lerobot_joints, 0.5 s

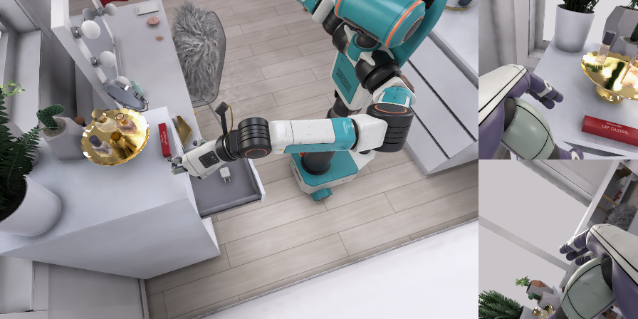R joints 120 56 -60 134 -135 89 -14, 461 -146 583, 77 62 13, 63 -77 -9, 93, tips 15 -10 122, 21 103 119, 4 105 123, -13 105 119, -28 101 98. L joints -44 143 48 61 129 -37 54, 752 256 393, 33 -64 -69, -89 -46 0, 64, tips 15 -8 122, 23 -87 123, 6 -87 123, -9 -31 78, -18 -33 70. Torso joints 354. Camera 705 625 1018, -12 -44 -89, -95 30 -2
{"right_j1.pos": 119.5, "right_j2.pos": 56.1, "right_j3.pos": -60.2, "right_j4.pos": 133.9, "right_j5.pos": -134.8, "right_j6.pos": 88.8, "right_j7.pos": -13.9, "right_grip.pos": 100, "right_thumb_x.pos": 14.8, "right_thumb_y.pos": -9.7, "right_thumb_z.pos": 122.0, "right_index_x.pos": 21.3, "right_index_y.pos": 103.4, "right_index_z.pos": 119.1, "right_middle_x.pos": 3.9, "right_middle_y.pos": 105.1, "right_middle_z.pos": 122.9, "right_ring_x.pos": -12.6, "right_ring_y.pos": 105.4, "right_ring_z.pos": 119.5, "right_little_x.pos": -28.4, "right_little_y.pos": 101.5, "right_little_z.pos": 98.4, "left_j1.pos": -44.4, "left_j2.pos": 142.8, "left_j3.pos": 47.9, "left_j4.pos": 61.0, "left_j5.pos": 129.0, "left_j6.pos": -37.2, "left_j7.pos": 54.0, "left_grip.pos": 69, "left_thumb_x.pos": 15.4, "left_thumb_y.pos": -8.0, "left_thumb_z.pos": 122.1, "left_index_x.pos": 23.3, "left_index_y.pos": -87.3, "left_index_z.pos": 123.1, "left_middle_x.pos": 6.0, "left_middle_y.pos": -87.3, "left_middle_z.pos": 122.6, "left_ring_x.pos": -8.5, "left_ring_y.pos": -31.2, "left_ring_z.pos": 78.1, "left_little_x.pos": -18.4, "left_little_y.pos": -32.5, "left_little_z.pos": 70.2, "t1.pos": 353.9}

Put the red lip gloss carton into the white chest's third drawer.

{"right_j1.pos": 119.6, "right_j2.pos": 56.1, "right_j3.pos": -60.1, "right_j4.pos": 133.9, "right_j5.pos": -134.7, "right_j6.pos": 88.8, "right_j7.pos": -13.9, "right_grip.pos": 100, "right_thumb_x.pos": 14.8, "right_thumb_y.pos": -9.7, "right_thumb_z.pos": 122.0, "right_index_x.pos": 21.3, "right_index_y.pos": 103.4, "right_index_z.pos": 119.1, "right_middle_x.pos": 3.9, "right_middle_y.pos": 105.1, "right_middle_z.pos": 122.9, "right_ring_x.pos": -12.6, "right_ring_y.pos": 105.3, "right_ring_z.pos": 119.5, "right_little_x.pos": -28.4, "right_little_y.pos": 101.5, "right_little_z.pos": 98.4, "left_j1.pos": -56.0, "left_j2.pos": 146.4, "left_j3.pos": 64.9, "left_j4.pos": 49.5, "left_j5.pos": 116.7, "left_j6.pos": -45.1, "left_j7.pos": 53.2, "left_grip.pos": 69, "left_thumb_x.pos": 15.3, "left_thumb_y.pos": -7.4, "left_thumb_z.pos": 122.1, "left_index_x.pos": 23.3, "left_index_y.pos": -86.9, "left_index_z.pos": 123.1, "left_middle_x.pos": 6.8, "left_middle_y.pos": -86.8, "left_middle_z.pos": 123.0, "left_ring_x.pos": -8.7, "left_ring_y.pos": -31.4, "left_ring_z.pos": 77.4, "left_little_x.pos": -17.3, "left_little_y.pos": -32.0, "left_little_z.pos": 70.6, "t1.pos": 353.4}
